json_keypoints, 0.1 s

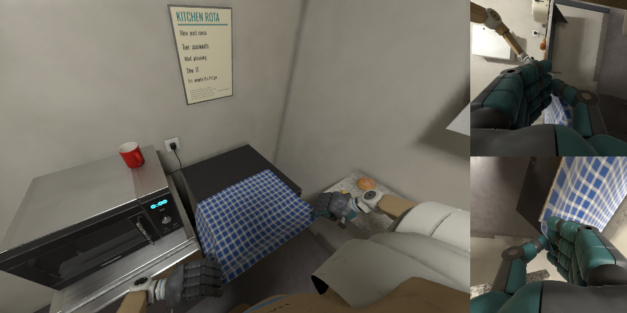R 260 -664 51, 53 16 -83, 74 38 55, 0, tips 0 -13 180, 43 7 184, 14 7 184, -14 7 184, -43 7 184. L 273 -78 52, -40 -92 -3, -13 8 -99, 0, tips 0 16 180, 43 -4 183, 14 -4 183, -14 -4 183, -43 -4 183. Head -31 39. Camera 86 -51 798, 66 -40 -63, -52 -85 0
{"right": {"points": [196.0, -683.6, 150.9, 252.8, -668.1, 45.8, 267.6, -660.5, 56.8], "thumb": [0.0, -12.7, 180.4], "index": [42.7, 6.8, 183.8], "middle": [14.2, 6.9, 183.8], "ring": [-14.2, 6.9, 183.8], "little": [-42.7, 6.8, 183.7]}, "left": {"points": [321.6, 32.2, 54.7, 272.1, -76.8, 41.8, 274.6, -78.5, 61.5], "thumb": [0.0, 16.1, 180.0], "index": [42.7, -3.6, 183.0], "middle": [14.2, -3.6, 183.0], "ring": [-14.2, -3.6, 183.0], "little": [-42.7, -3.5, 183.0]}, "head": [-0.549, 0.681]}

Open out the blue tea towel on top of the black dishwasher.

{"right": {"points": [191.7, -684.0, 149.8, 248.4, -668.5, 44.7, 263.2, -660.9, 55.7], "thumb": [0.0, 9.8, 168.9], "index": [42.7, -3.7, 179.1], "middle": [14.2, -3.7, 179.1], "ring": [-14.2, -3.6, 179.1], "little": [-42.7, -2.1, 179.7]}, "left": {"points": [317.3, 32.0, 53.4, 267.2, -77.0, 42.4, 269.7, -78.2, 62.4], "thumb": [0.0, -7.0, 168.9], "index": [42.7, 4.4, 179.4], "middle": [14.2, 4.4, 179.4], "ring": [-14.2, 4.4, 179.4], "little": [-42.7, 4.4, 179.4]}, "head": [-0.548, 0.681]}
